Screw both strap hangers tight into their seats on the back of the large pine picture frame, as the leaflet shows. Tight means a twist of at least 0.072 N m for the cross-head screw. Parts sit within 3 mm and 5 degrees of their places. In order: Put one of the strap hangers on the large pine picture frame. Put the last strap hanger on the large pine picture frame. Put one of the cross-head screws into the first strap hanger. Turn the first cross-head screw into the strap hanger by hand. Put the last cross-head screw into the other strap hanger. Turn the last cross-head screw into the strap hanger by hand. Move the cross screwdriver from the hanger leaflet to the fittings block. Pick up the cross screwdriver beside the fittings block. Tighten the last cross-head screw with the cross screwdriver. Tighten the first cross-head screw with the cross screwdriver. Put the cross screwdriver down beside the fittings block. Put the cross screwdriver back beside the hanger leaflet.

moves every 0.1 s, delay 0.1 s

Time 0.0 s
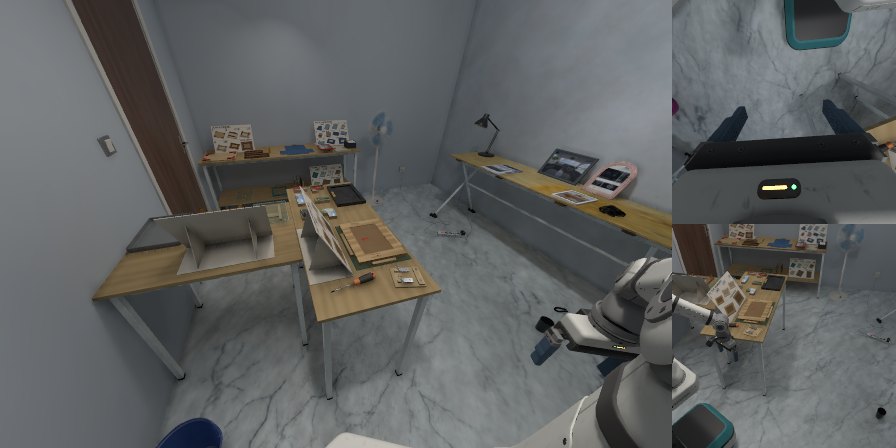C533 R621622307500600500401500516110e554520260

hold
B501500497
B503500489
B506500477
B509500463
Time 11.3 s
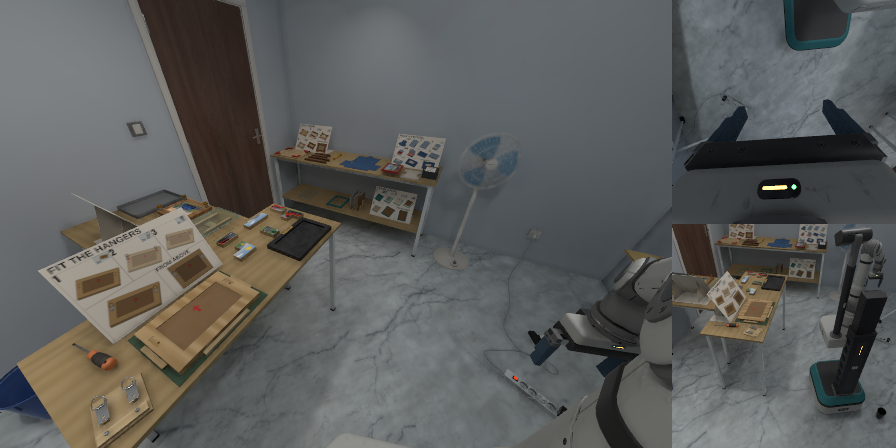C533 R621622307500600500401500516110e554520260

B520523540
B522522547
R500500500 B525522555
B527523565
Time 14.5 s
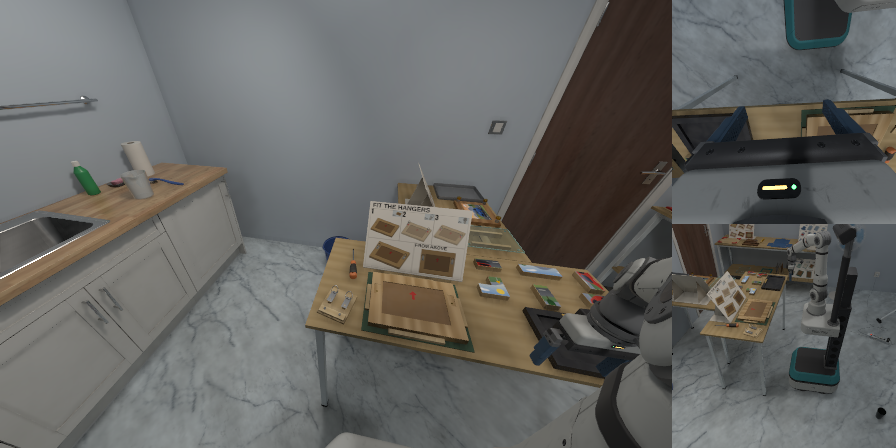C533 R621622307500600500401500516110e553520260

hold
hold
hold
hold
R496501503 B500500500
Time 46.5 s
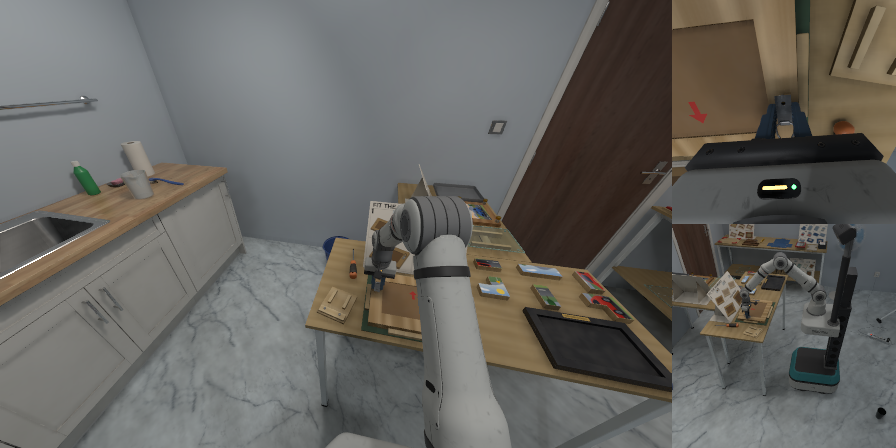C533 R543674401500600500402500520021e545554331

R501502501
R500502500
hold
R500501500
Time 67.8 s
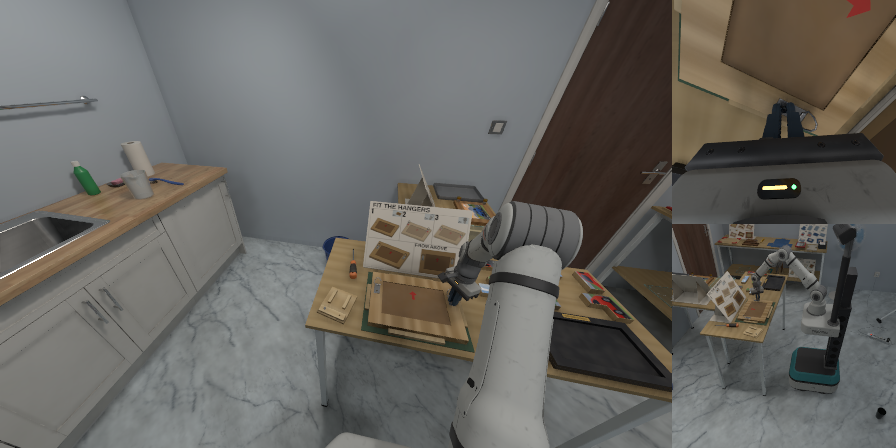C533 R610675385500600500468500595008e580553323

hold
hold
R499500500500510500500
R500500500500525500500
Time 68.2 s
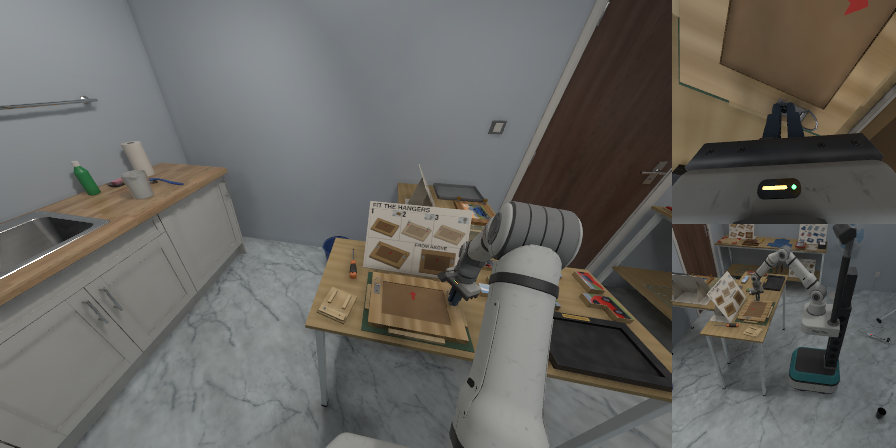C533 R610675385500600500473500596008e580553323

R500500500500536500500
R500500500500540500500
R500500499500540500500
R500500499500540500500
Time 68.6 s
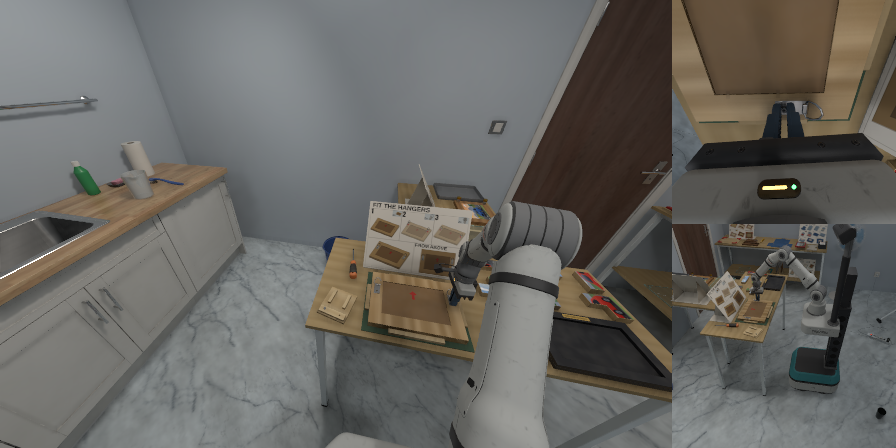C533 R610675384500600500527500596008e580553323

R500500500501540500500
R500500500501540500500
R500500500500540500500
R500500500500540500500
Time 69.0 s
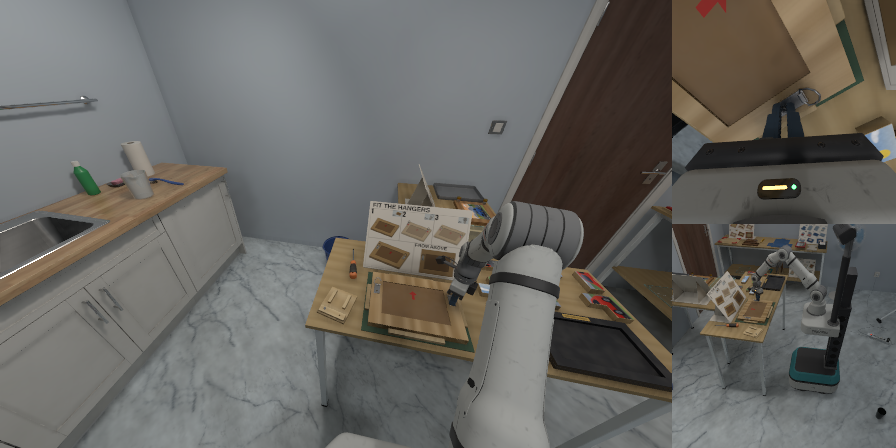C533 R610675384500600500576500565008e580553323

R499500500500540500500
R500500499500540500500
R500499500500530500500
R500499500500514500500
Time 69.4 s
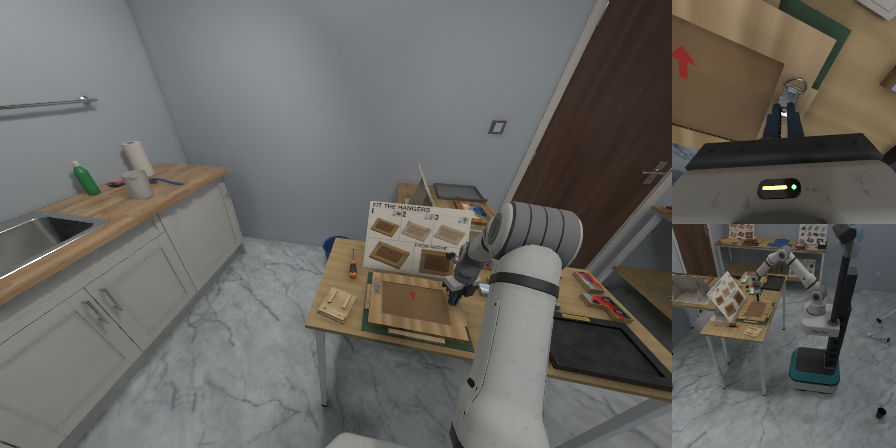C533 R610675384500600500598500518008e580553323

hold
hold
R500500500500500500507
hold
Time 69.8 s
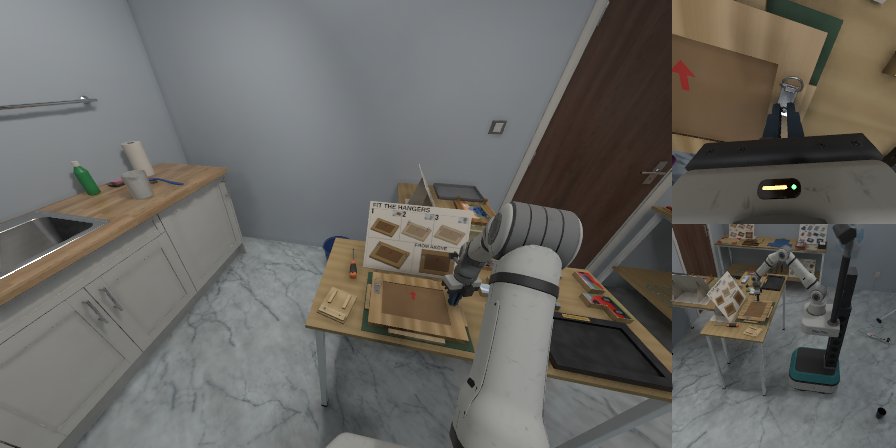C533 R610675384500600500599500515008e580553323

hold
hold
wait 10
R500499500500497500500
R500499500500486500500
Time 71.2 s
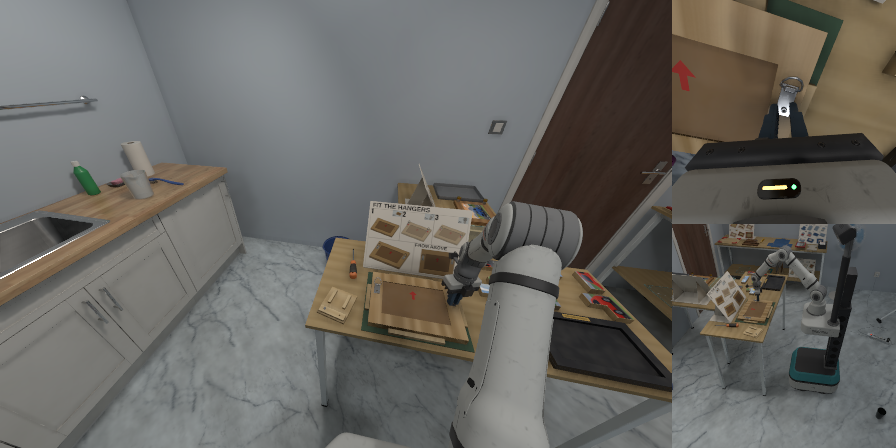C533 R610675384500600500599500516015e580553323

R500500500500474500500
R500500500500469500500
R500500500500468500500
R500499500500468500500
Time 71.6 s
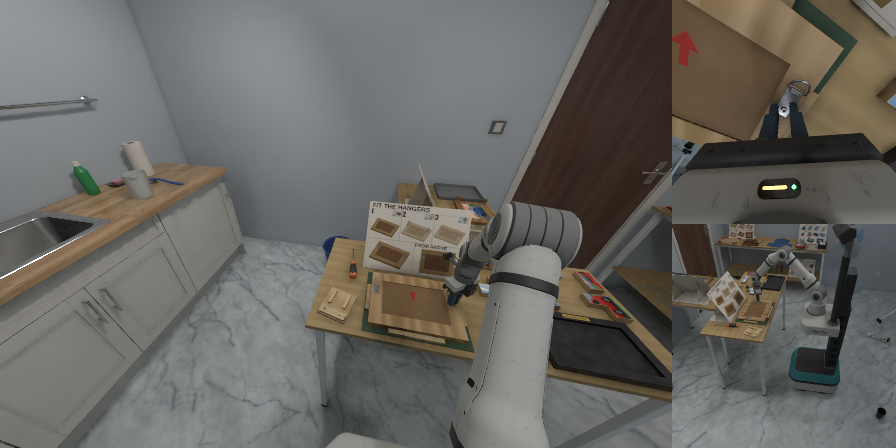C533 R610675384500600500587500549015e580553323

R500500499500468500500
R500500499500468500500
R500500500500468500500
R500499500500468500500
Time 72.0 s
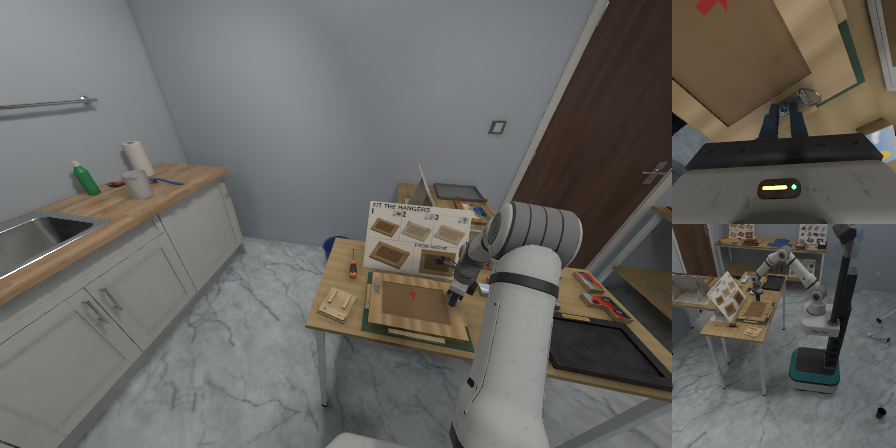C533 R610675384501600500550500586015e580553323

R499500500500468500500
R499500500500468500500
R500500500500469500500
R500500500499469500500
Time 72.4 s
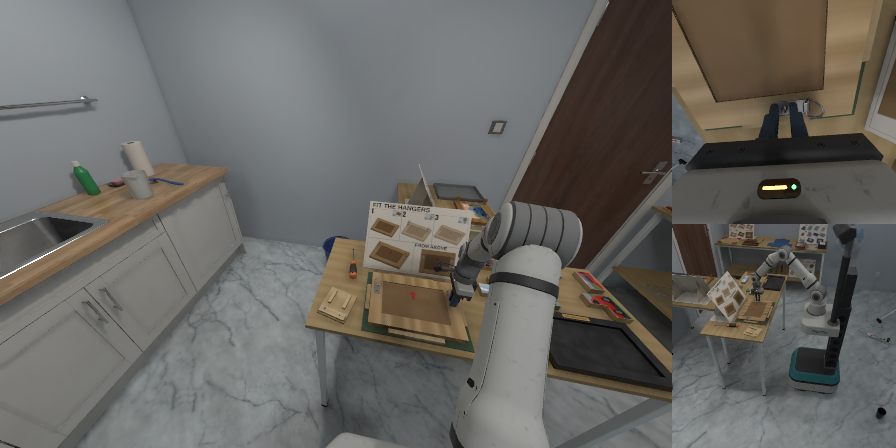C533 R610675384501600500512500599015e580553323

R501500499499468500500
R500500500500468500500
R500499500500468500500
R500499500500468500500
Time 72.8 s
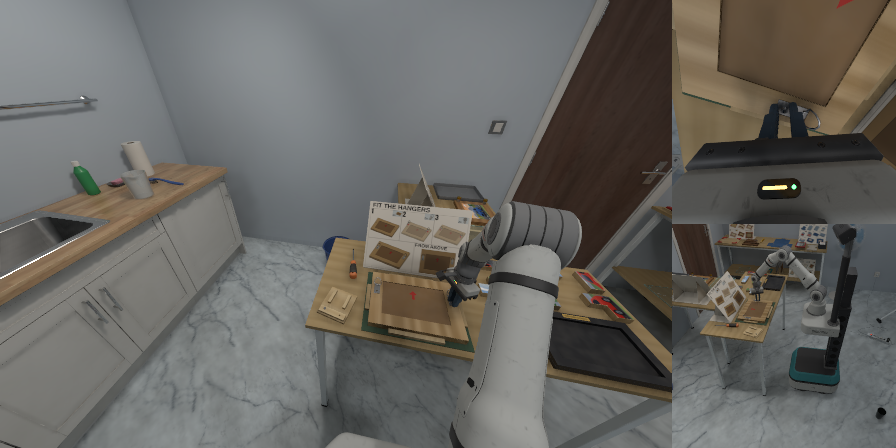C533 R610675384501600500467500594015e580553323

R500500500500468500500
R500500500500468500500
R500500500500468500500
R500499500500468500500
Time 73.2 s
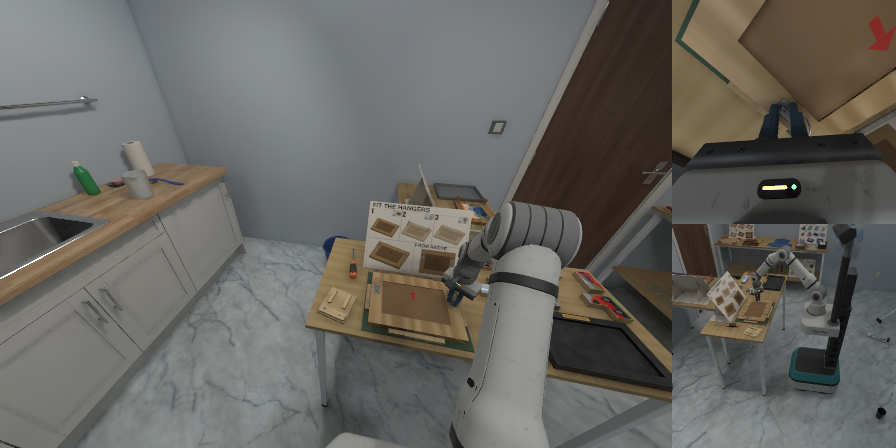C533 R610675385501600500428500569015e580553323

R500500500500468500500
R500500500500468500500
R500500500500468500500
R500499500500469500500
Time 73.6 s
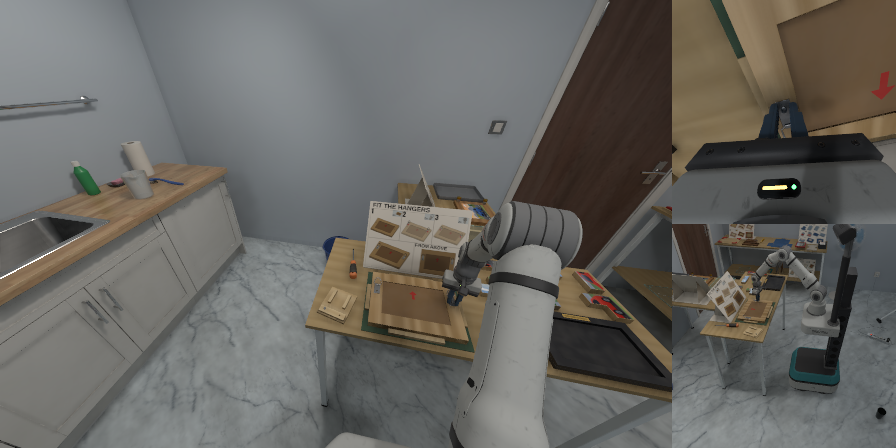C533 R610675385501600500403500523015e580553323

R500499500500469500500
R500500500500471500500
R500500500500482500500
R500500499
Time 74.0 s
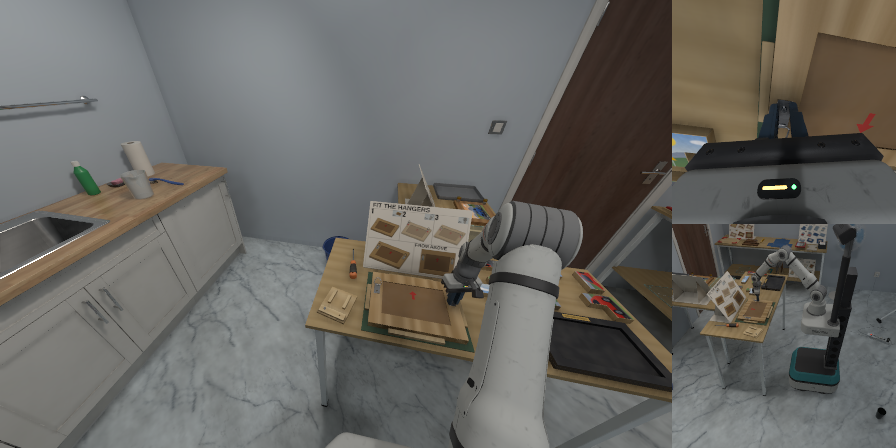C533 R610675385500600501401500487015e580553323

hold
hold
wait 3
R500500500500500500497
hold
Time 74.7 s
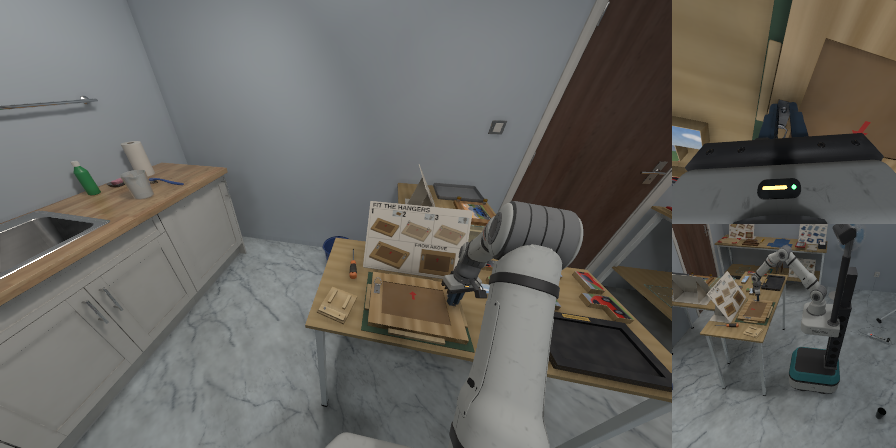C533 R610675384500600501401500485015e580553323

hold
R500499500500500500497
hold
R500499500500500500497
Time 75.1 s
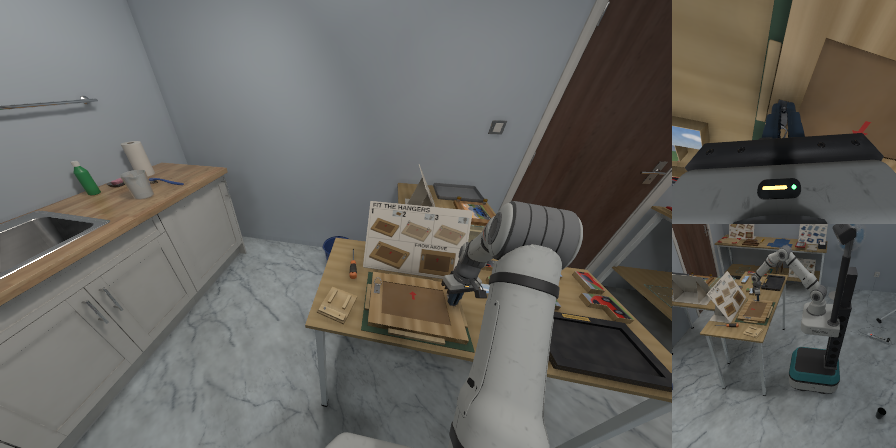C533 R610675384500600501401500485009e580553323

hold
hold
hold
hold
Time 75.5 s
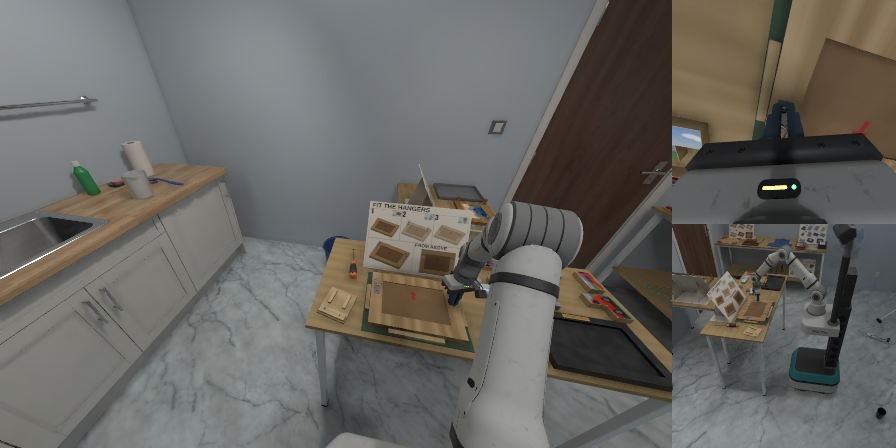C533 R610675384500600500401500485008e580553323

hold
hold
hold
hold
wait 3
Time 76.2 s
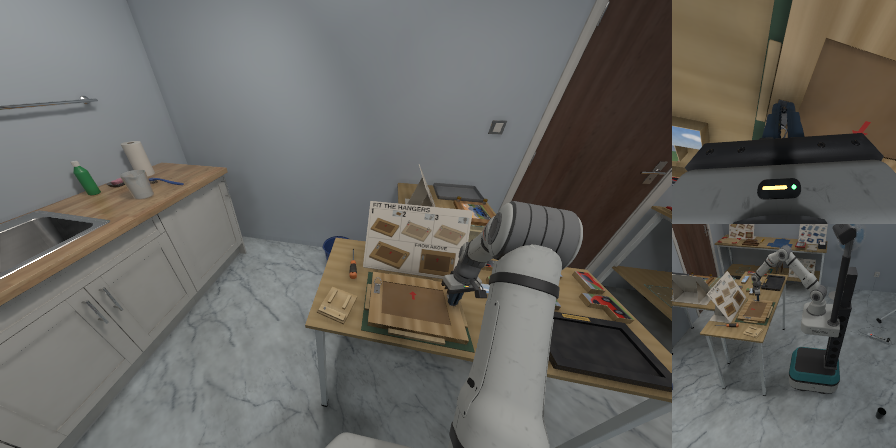C533 R610675384500600500401500485008e580553323

hold
hold
hold
hold
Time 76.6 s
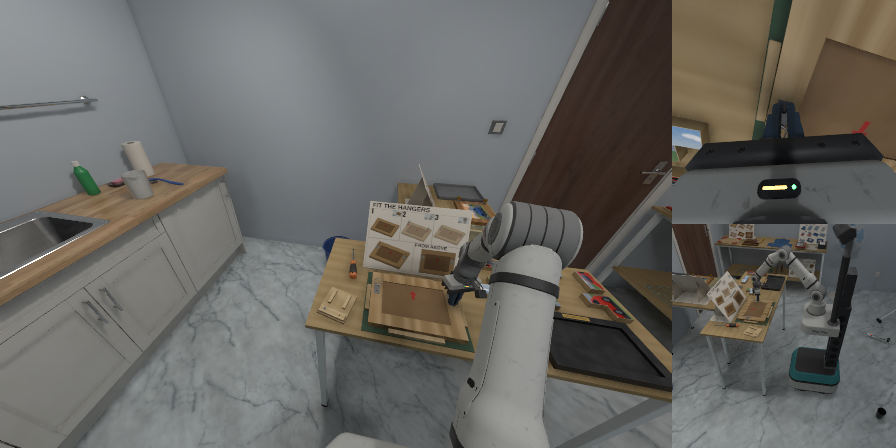C533 R610675384500600500401500485008e580553323

hold
hold
R500500500500503500500
R500500500500518500500
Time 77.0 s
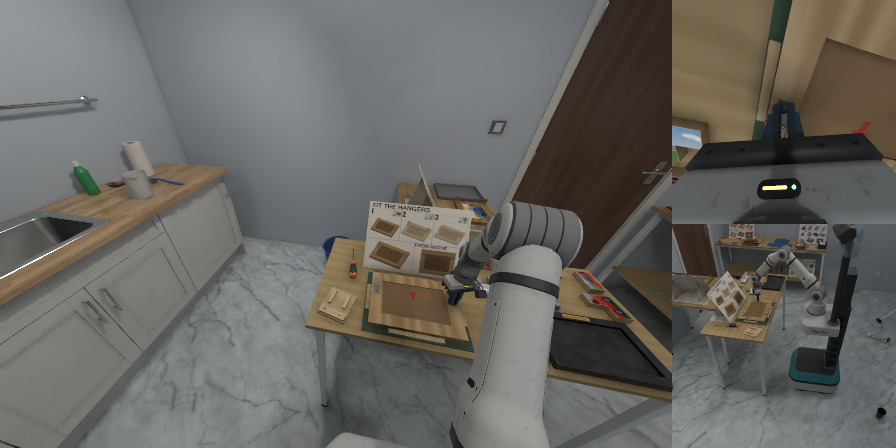C533 R610675384500600500401500487008e580553323

R500500500500533500500
R500500500500540500500
R500500500500541500500
R500500500500541500500
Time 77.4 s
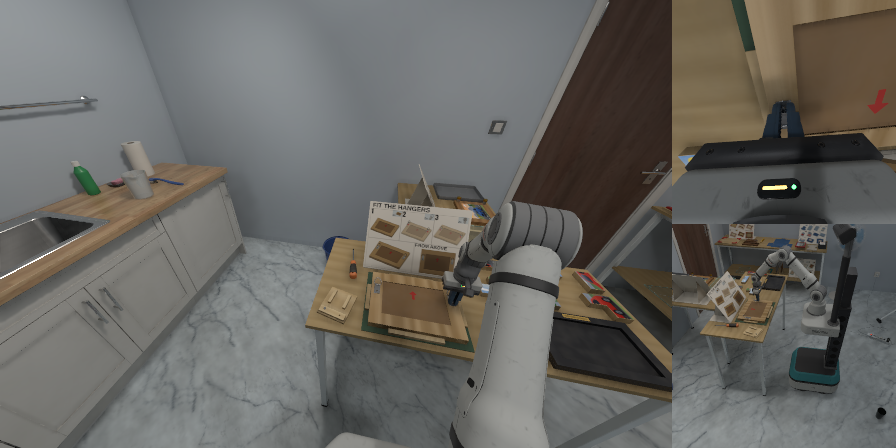C533 R610675385500600500408500538008e580553323

R500500500500541500500
R500500500500541500500
R500500500500541500500
R500500500500541500500
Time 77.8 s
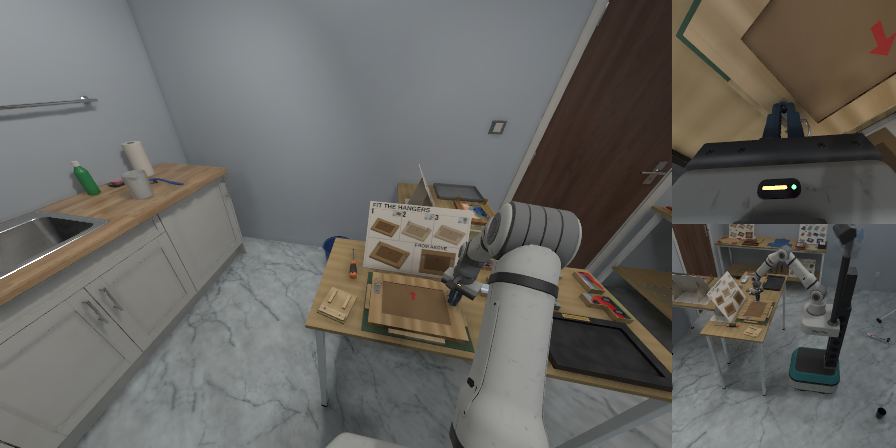C533 R610675385500600500445501583008e580553323

R500500500500542500500
R500500500500542500500
R500500500500541500500
R500500500500541500500
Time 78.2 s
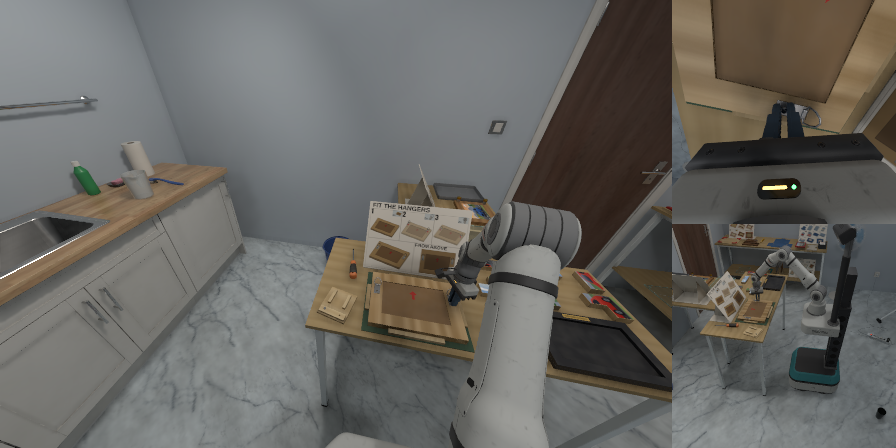C533 R610675385500600499502501600008e580553323

R500500500500541499500
R500500500500541499500
R500500500501541500500
R500500500501541500500
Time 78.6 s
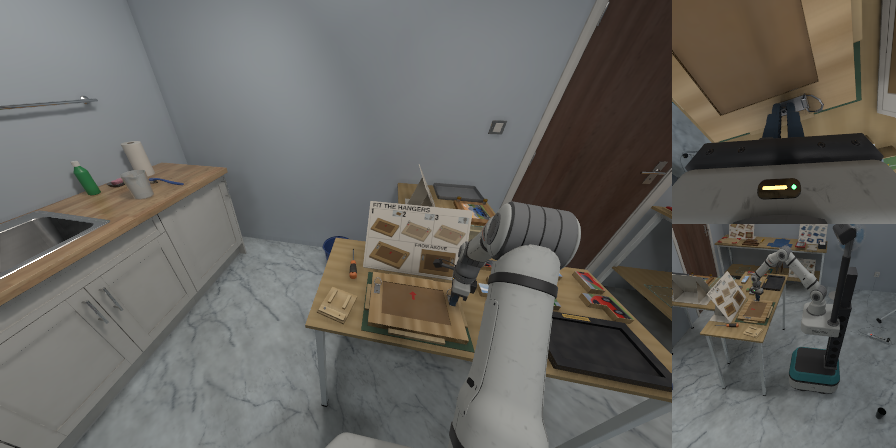C533 R610675384500600499558500582008e580553323

R500500500500541500500
R500500500500541500500
R500500500500541500500
R500500500500538500500
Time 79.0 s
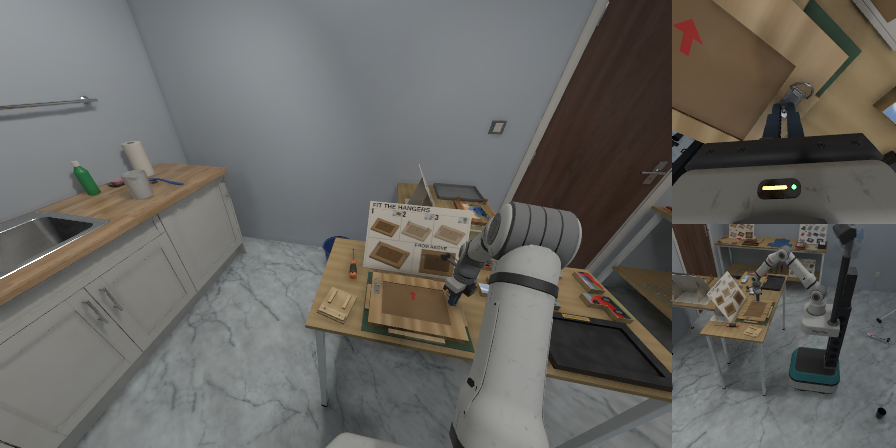C533 R610675384500600499596500528008e580553323

R500500500500523500500
hold
R500499500500501500500
hold
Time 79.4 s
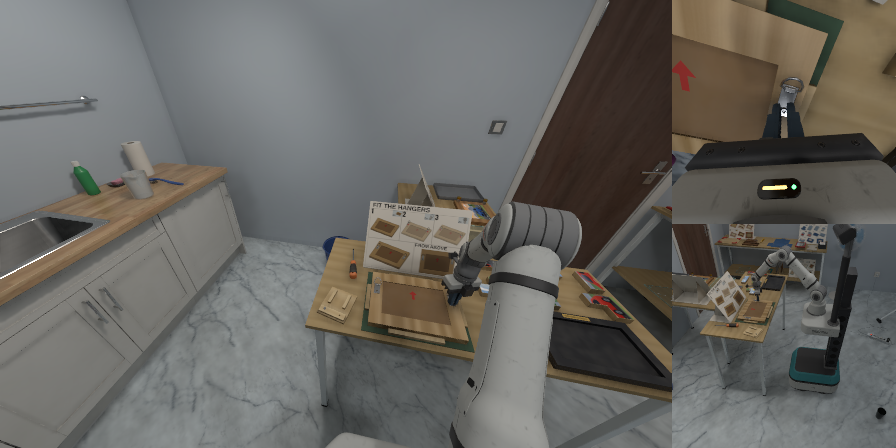C533 R610675384500600499599500515008e580553323

hold
R500500500500500500507
hold
hold
hold
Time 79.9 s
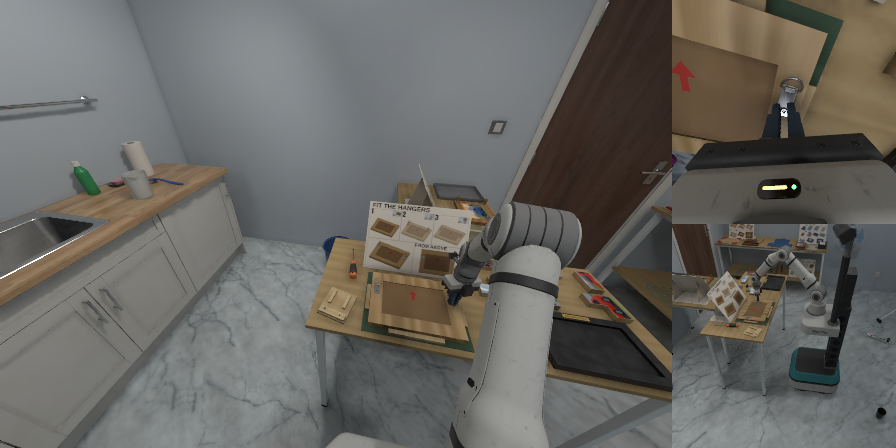C533 R610675384500600499599500515015e580554323

hold
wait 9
R500499500500497500500
R500499499500486500500
R500500499500474500500
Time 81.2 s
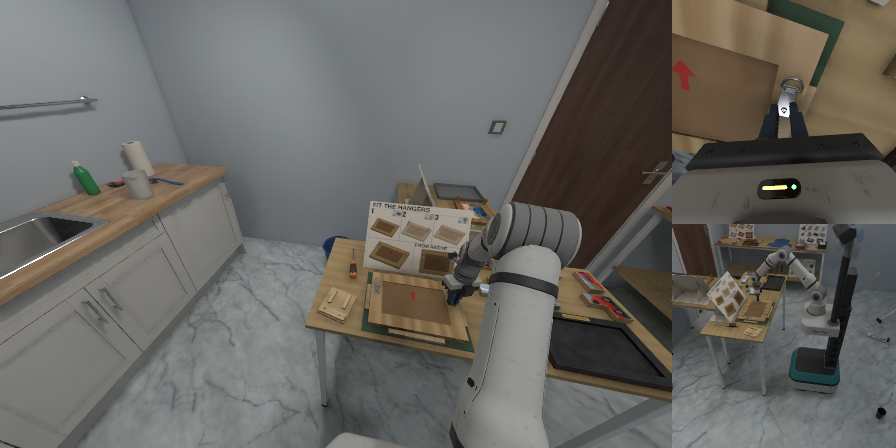C533 R610675384500600499596500528015e580553323

R500500500500469500500
R500500500500468500500
R500500500500468500500
R500500500500468500500
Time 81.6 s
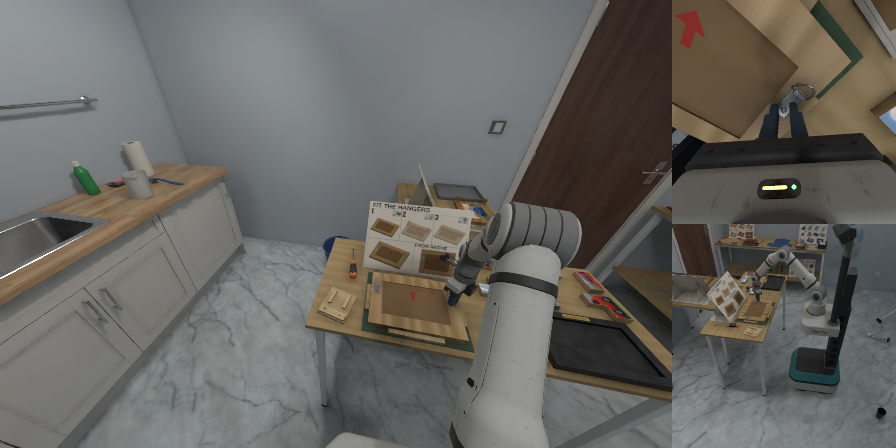C533 R610675384500600499577500564015e580553323

R500500500500468500500
R500499500500468500500
R500499499500468500500
R500500499500468500500
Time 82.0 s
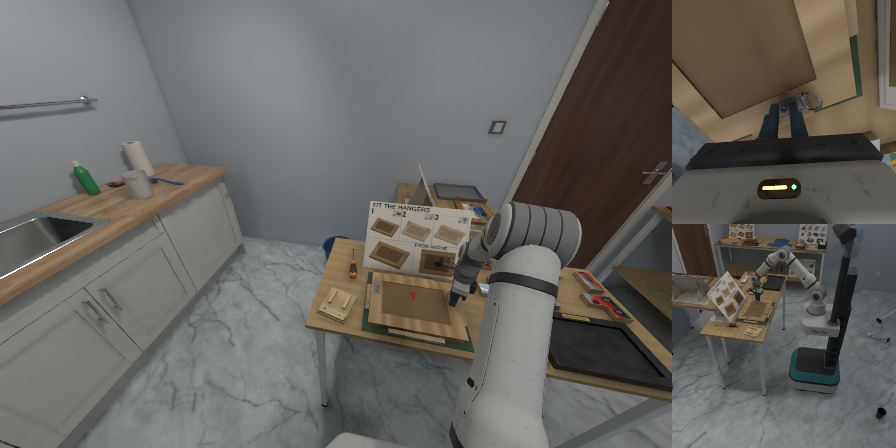C533 R610675384501600500540500592015e580553323

R500500499500468500500
R500500500500468500500
R500500500499469500500
R500500500499469500500
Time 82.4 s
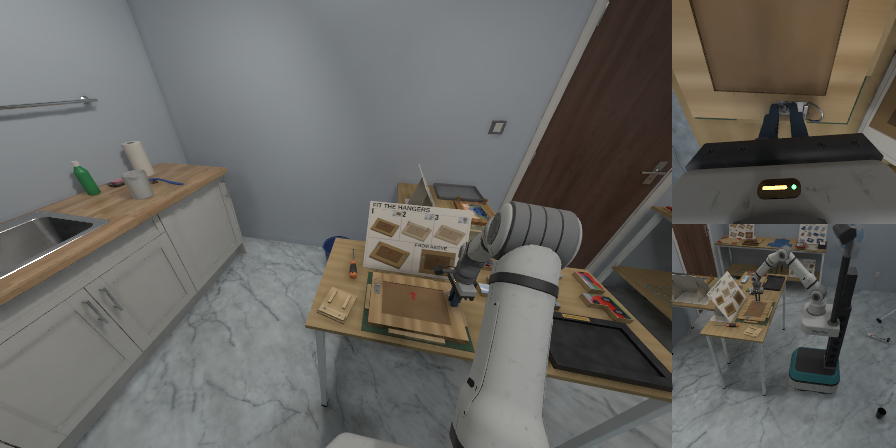C533 R610675384501600499490501599015e580553323

R500500500500468500500
R500499500500468500500
R500499500500468500500
R500500501500468500500
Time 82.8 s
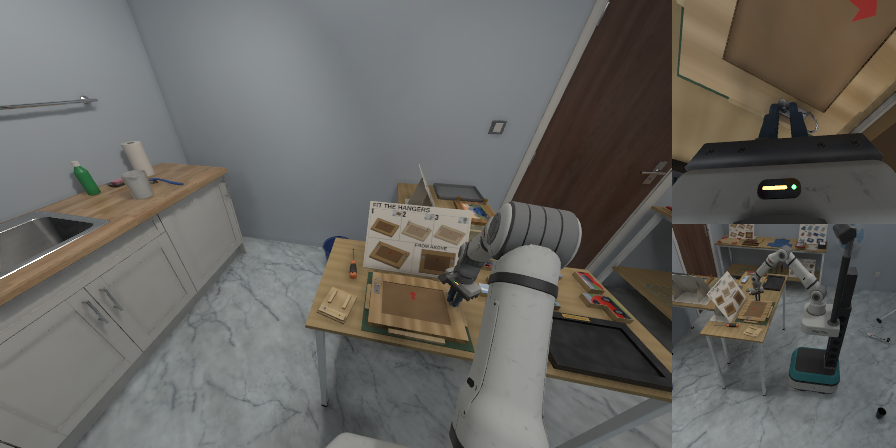C533 R610675385501600500446501584015e580553323

R500500500500468500500
R500500500500468500500
R500500499500468500500
R500500499500468500500
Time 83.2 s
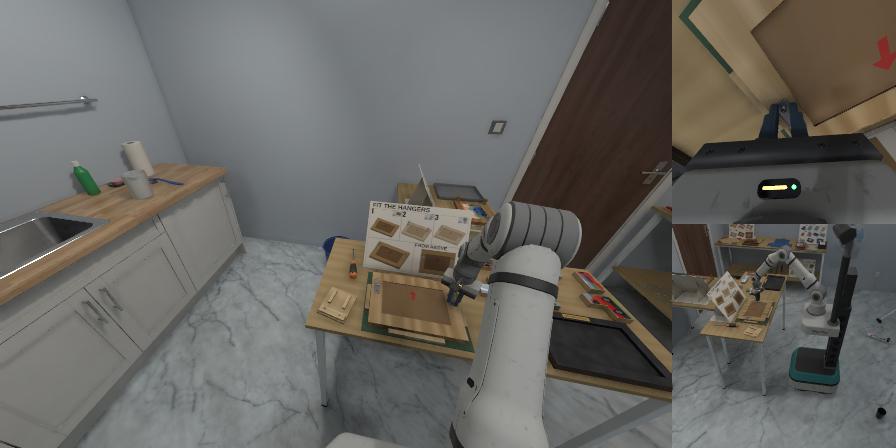C533 R610675384501600500414501551015e580553323

R500499500500468500500
R500499500500468500500
R500500500500468500500
R500500500500469500500
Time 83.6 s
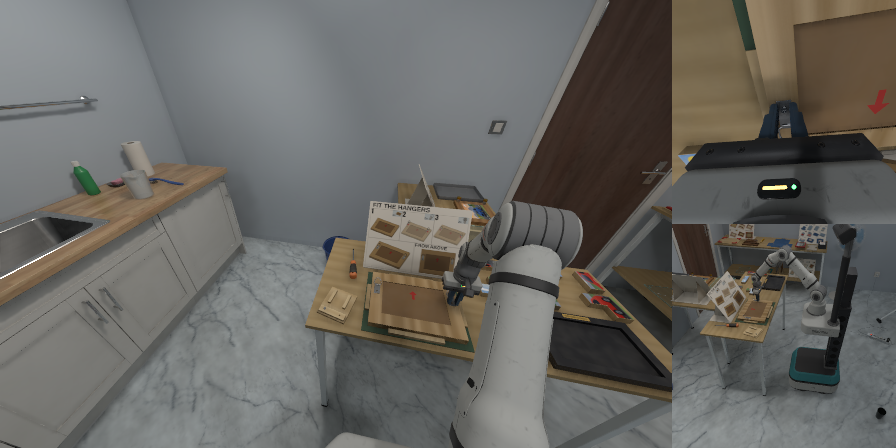C533 R610675384501600501400501506015e580553323

R500500500500472500500
R500500500500482500500
hold
hold
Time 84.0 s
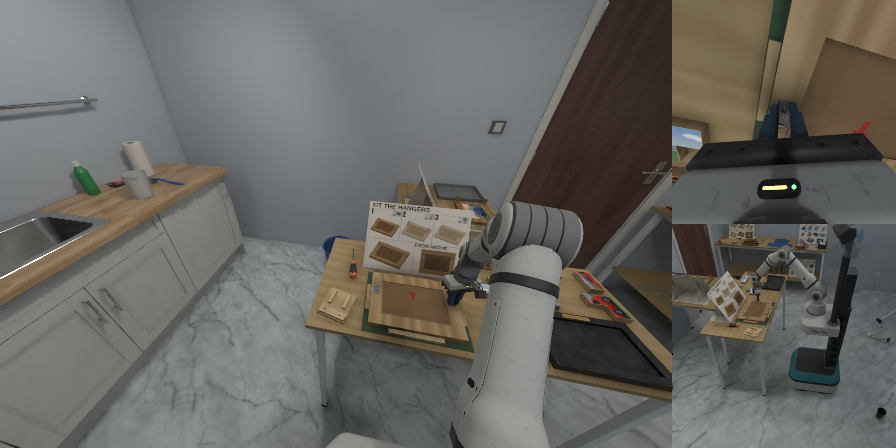C533 R610675384500600501401501485015e580553323

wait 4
R500499500500500500497
hold
hold
R500500500500500500497
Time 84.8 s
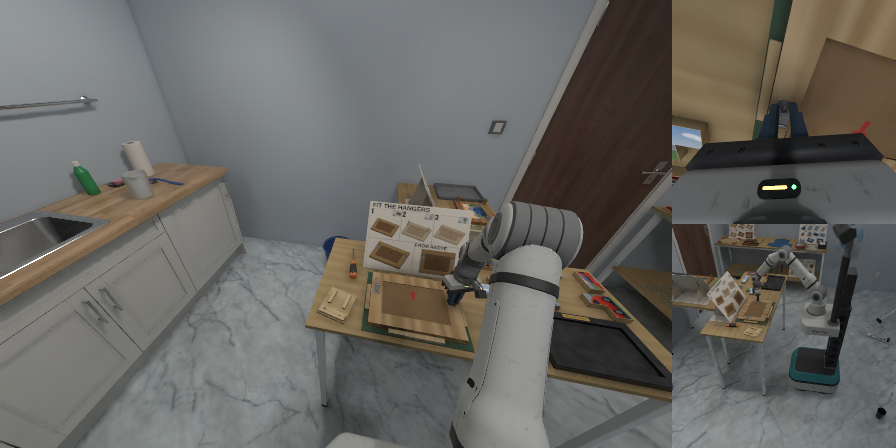C533 R610675384500600501401501485012e580553323

hold
R500500500500500500497
hold
hold
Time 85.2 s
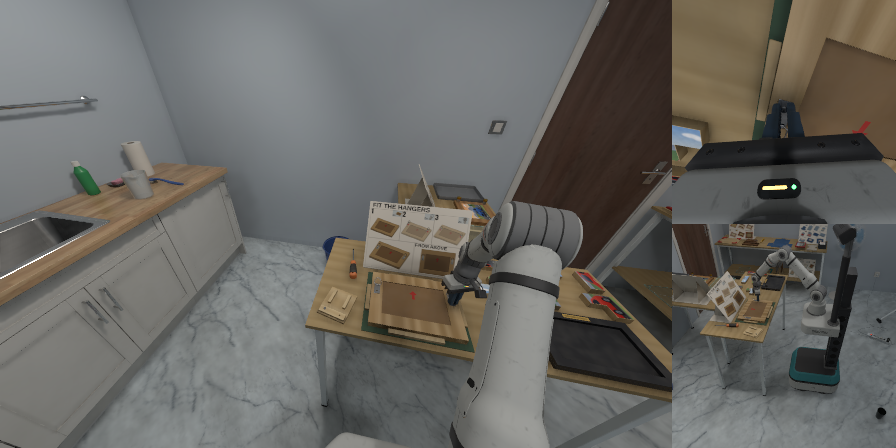C533 R610675384500600501401501485008e580553323

hold
hold
hold
hold
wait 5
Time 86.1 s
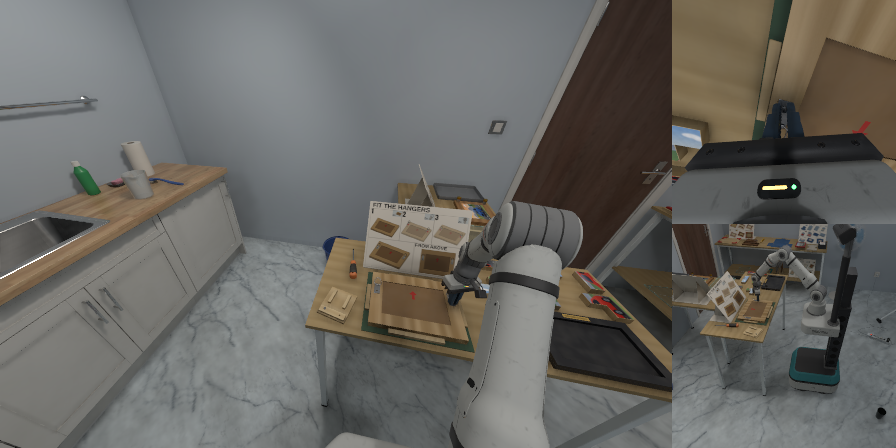C533 R610675384500600501401501485008e580553323

hold
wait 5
R500500500500504500500
R500500500500518500500
R500500500500533500500
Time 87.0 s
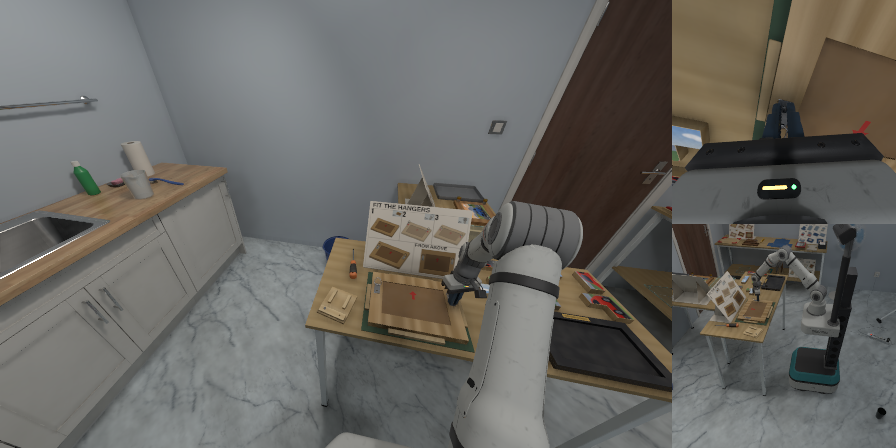C533 R610675384500600501401501490008e580553323

R500500500500540500500
R500500500500541500500
R500500500500541500500
R500500500500541500500
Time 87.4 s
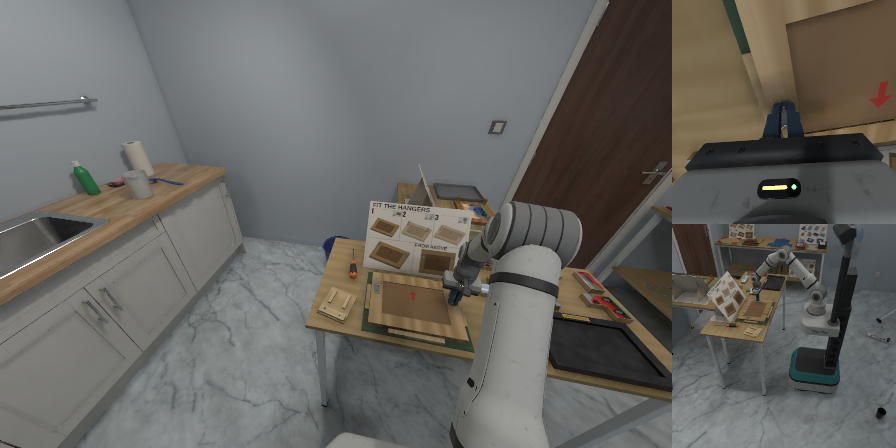C533 R610675385501600500411501545008e580553323

R500500500500541500500
R500500500500541500500
R500500500500541500500
R500500500500541500500
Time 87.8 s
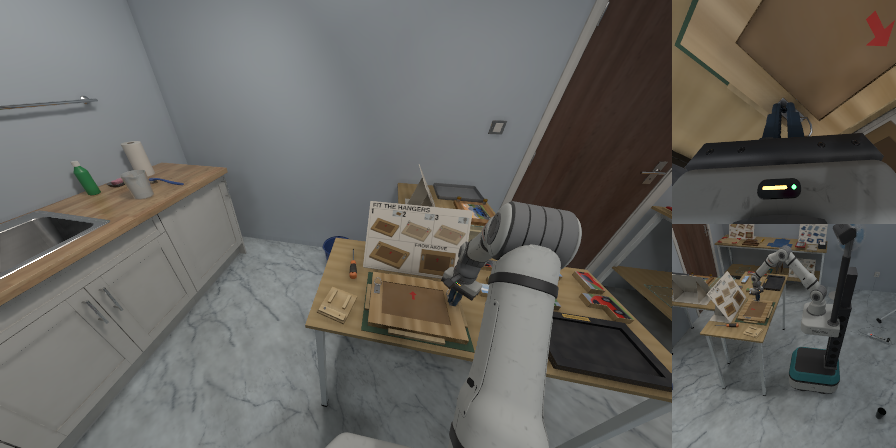C533 R610675385501600500451501587008e580553323

R500500500500542500500
R500500500500542500500
R500500500500541500500
R500500500500541499500
